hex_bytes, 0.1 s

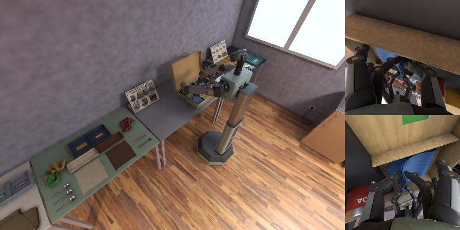R 339 1559 1702, -16 85 -50, 64 -30 -71, 0, tips 0 -9 144, 23 78 145, 0 9 146, -23 78 145. L 253 1560 1624, 52 85 11, -64 30 71, 0, tips 0 10 144, 23 -78 145, 0 -7 146, -23 -77 145. Base. Camera 1618, -1 76 65, 100 1 0

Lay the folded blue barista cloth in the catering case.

8027F48017EE801803FFF80080080080080080080080080080080080080380D7FC80F7FB7F9FFF800800800800800800800800800800800800800800800
